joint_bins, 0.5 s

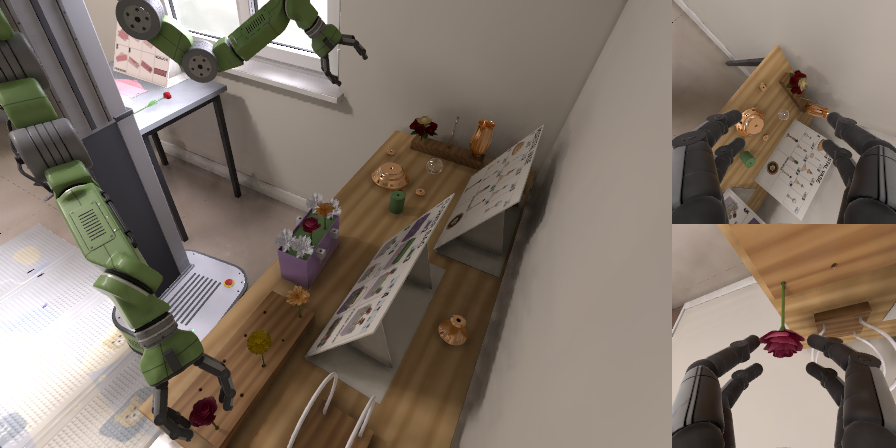R joints 26 11 27 40 11 -41 -77, 639 -448 886, 60 -32 -73, 47 88 0, 52, tips 19 -34 147, 18 34 147, -18 34 146, -18 -34 146. L joints 34 -13 46 91 147 98 -27, 511 538 1095, 53 41 -74, 58 46 67, 95, tips 18 56 147, 18 -55 147, -18 -55 147, -18 55 147. Torso joints 847. Base. Camera 909 -557 1535, -26 66 -70, 92 38 2

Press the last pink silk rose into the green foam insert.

128 128 128 128 128 128 128 52 128 132 128 128 125 128 128 113 128 128 143 128 128 128 128 128 128 128 128 193 128 128 128 128 128 128 128 128 128 128 128 128 128 128 128 128
